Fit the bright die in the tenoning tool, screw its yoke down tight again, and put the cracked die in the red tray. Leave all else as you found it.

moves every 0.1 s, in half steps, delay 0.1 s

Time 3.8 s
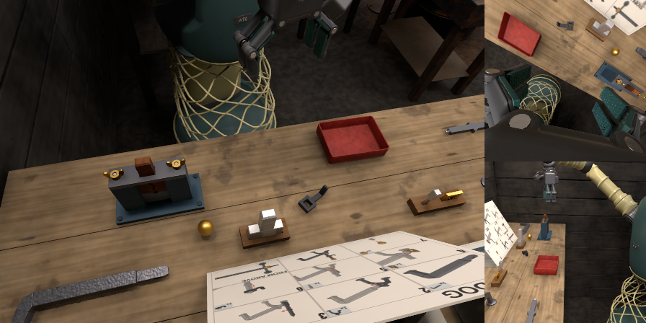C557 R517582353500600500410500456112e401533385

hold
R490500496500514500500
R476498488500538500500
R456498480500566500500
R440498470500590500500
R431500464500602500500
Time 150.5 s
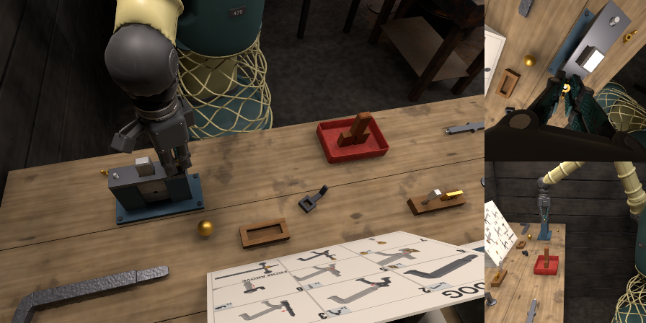C557 R469621328501600500468500595012e481507433

R501498501499524501515
R501498501499502501514
hold
hold
R499498499500492500500
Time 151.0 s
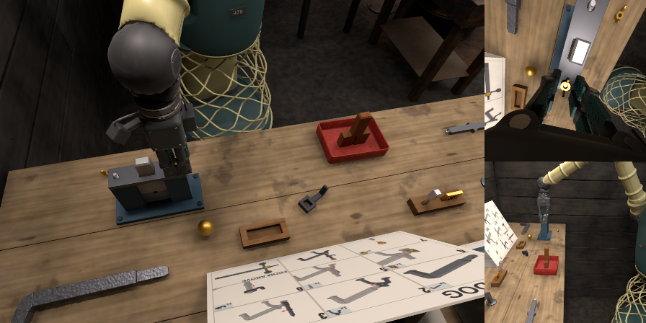C557 R470621328500600500478500598026e485508434

R500482500500450500500
R499466501500406500500
R499470501500384500500
R499484501500380500500
R500496500503382500500
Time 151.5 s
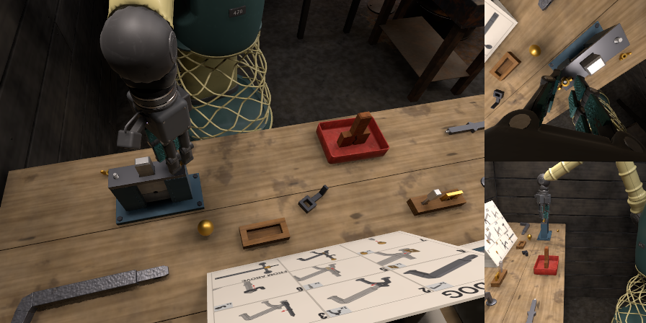C557 R469616328500600499420500560026e470501434

R501498501501380499500
R500498500500380500500
R500498500500380500500
R501500501500382500500
R500502500500382500500
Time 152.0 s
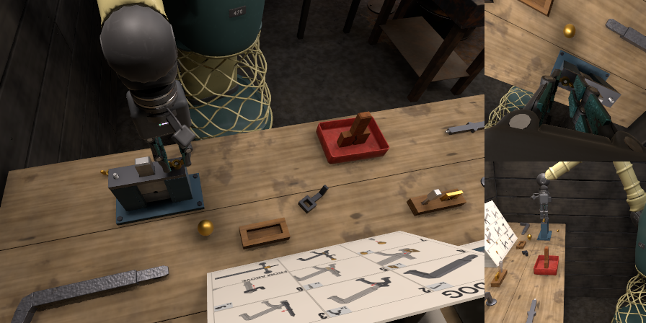C557 R469615328500600500417500445026e436499427

R500504500501382499500
R501508501501382499500
R500522500500380500500
R499534501500388500500
R501526501500430500500
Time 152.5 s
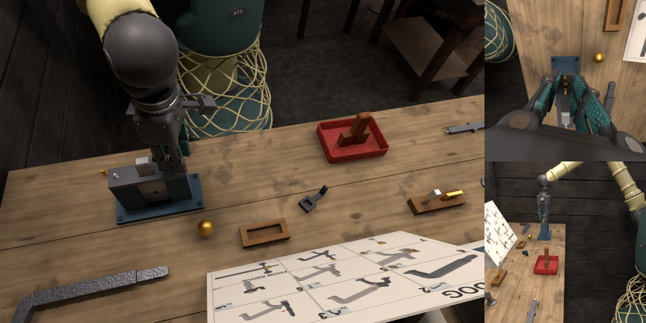C557 R469620328499600500512500401026e410507417

R503508500499476499474
hold
hold
hold
R500500500501510499500
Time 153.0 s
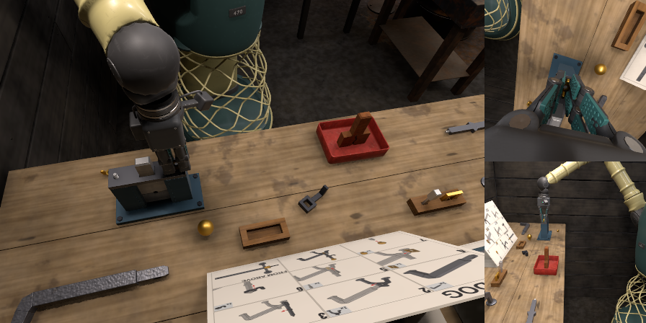C557 R469621328500600500522500403012e408509416

R500500500501550499500
R501500501500594500500
R501500501500616503500
R503500500500620503500
R501500501501622501500
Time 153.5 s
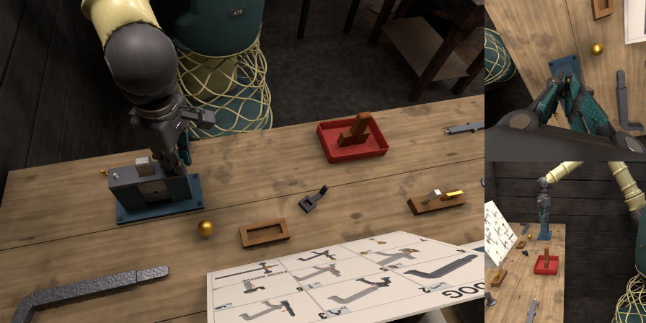C557 R469621328501600500445500417012e426502422

R501500501501620501500
R501500501500620503500
R501500501500618503500
R501500501501618501500
R501500501501620501500
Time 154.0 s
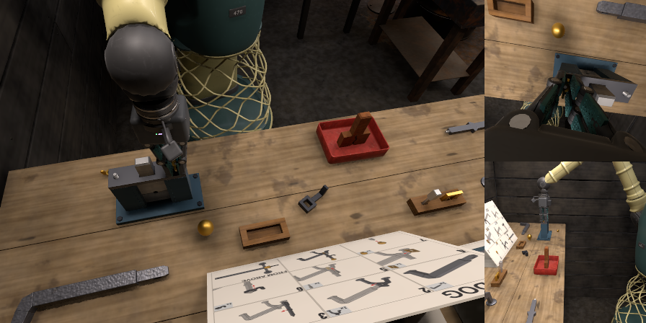C557 R469621328501600500401501514012e454500429

R501500501501620501500
R501500501500620503500
R501500501500618503500
R503500500501610501500
R503500500501568501500
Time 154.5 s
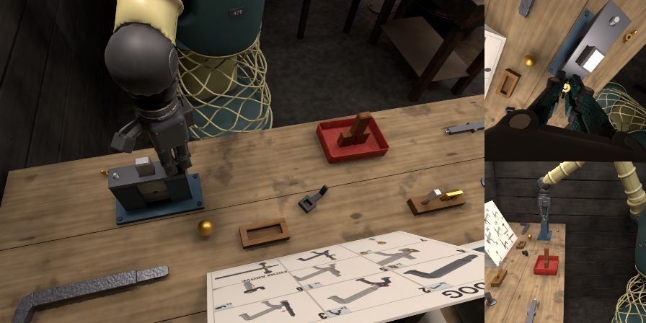C557 R469621328501600500468500595012e481507433

R503500500500524503500
hold
R501500501500500500500
R501500501500500500500
hold
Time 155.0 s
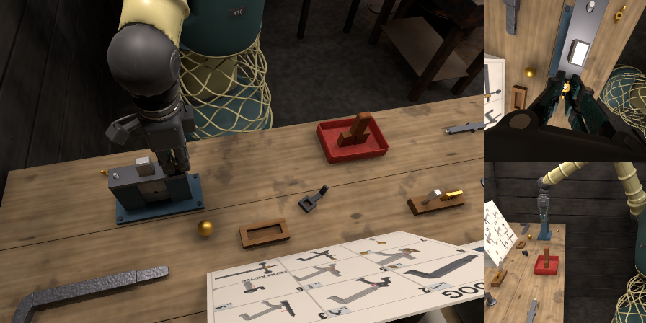C557 R469621328499600500479500598012e485508434

hold
hold
R503500500500498500514
hold
R500500500
hold
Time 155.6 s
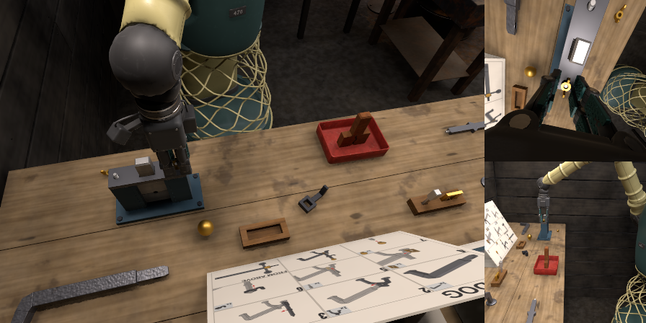C557 R470621328499600500479500598026e485508434

R499498501500496500500
R501484501501458499500
R501468501501412499500
R497468500499386499500
R499482501500380500500
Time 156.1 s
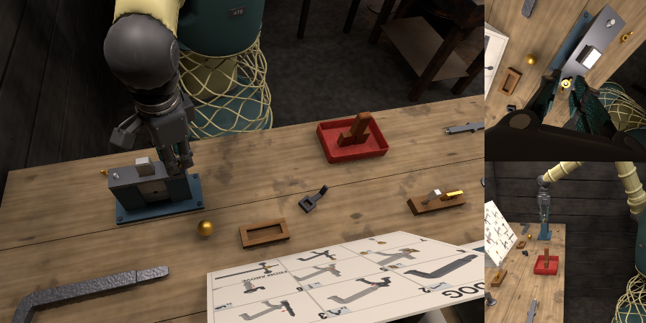C557 R469617328500600500440500580026e477504434

R503494500500380500500
R501498499500380500500
R499500501500382500500
R499500501500382500500
R500500500501382499500
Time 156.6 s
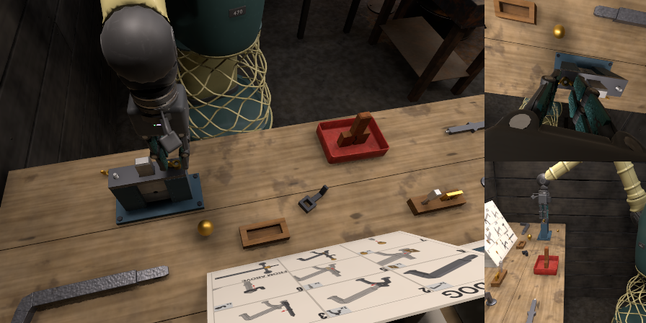C557 R469616328500600500402500480026e448498430

R500498500501382499500
R500502500500382500500
R501506501500380500500
R501520501500380500500
R501534501500384500500
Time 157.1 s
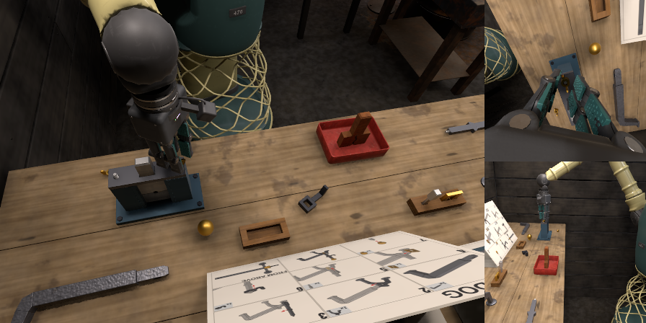C557 R469617328500600500487500401026e415504420

R501528501501422499500
R501510499501470499474
R501498501499494499500
hold
hold
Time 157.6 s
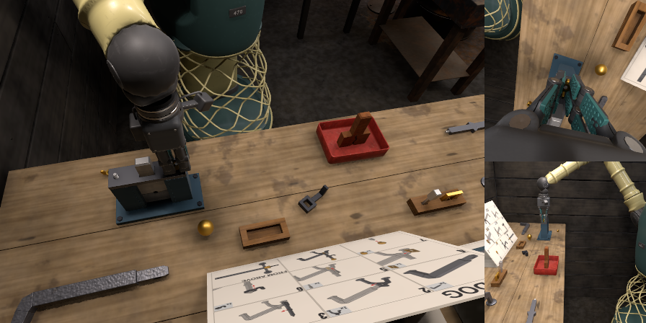C557 R469621328500600500523500403012e408509416

R501498501500504500500
R501498501500542500500
R501498501500588500500
R501498501501614501500
R501498501501620501500
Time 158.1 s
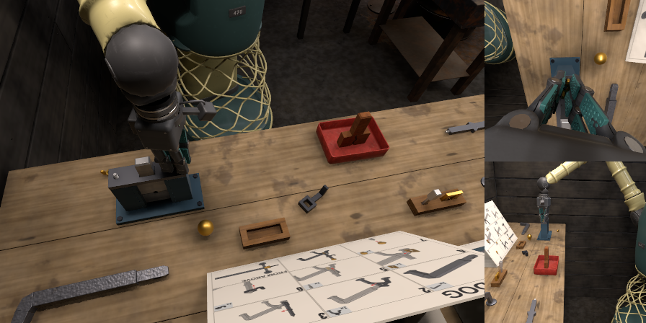C557 R469621328501600500469501405012e419504420

R501498501500620503500
R501498501500620503500
R501498501500620503500
R501498501501618501500
R501498501501618501500
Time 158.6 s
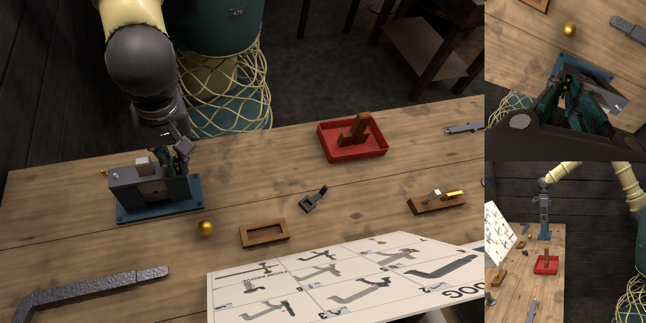C557 R469621328501600500403501476012e442500426

R501498501500620503500
R501498501500620503500
R501498501501620501500
R501498501501618501500
R501498501501614501500
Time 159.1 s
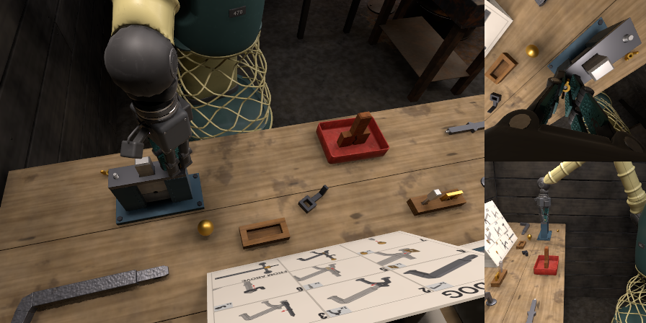C557 R469621328501600500437501577012e470503432

R501498501500580503500
R501498501500532503500
hold
hold
R501498501500498500515
R501498501500498500514
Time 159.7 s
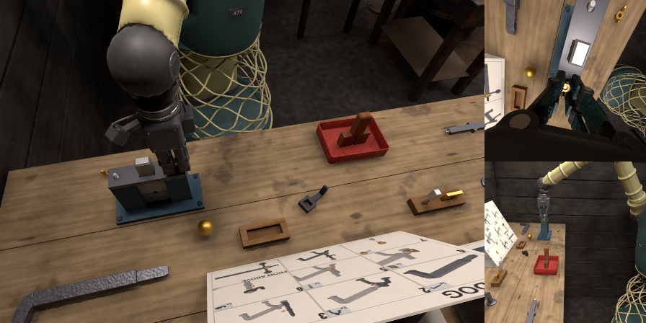C557 R469621328500600500478500598012e485508433

hold
hold
hold
hold
R500494500500482500500
R500476500500436500500
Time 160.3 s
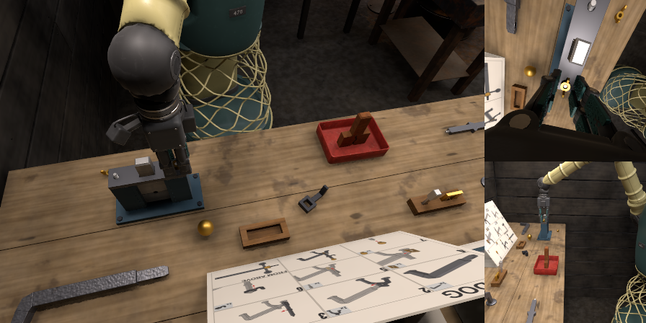C557 R469621328500600500476500597026e484508434

R499466499500396500500
R497474500500382500500
R497490500500382500500
R500498500500380500500
R501498501501380499500
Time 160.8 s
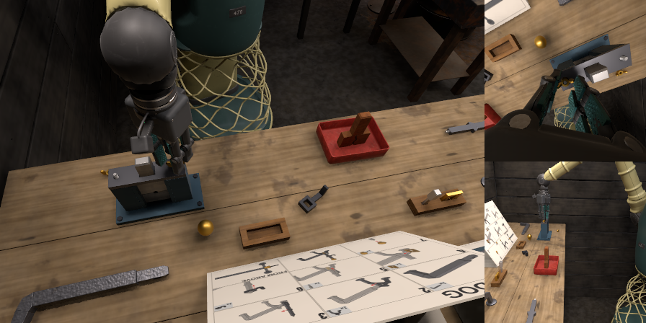C557 R469616328500600500403500524026e457499432

R501498501501380499500
R500500500500382500500
R501500501500382500500
R501500501500380500500
R500504500500382500500
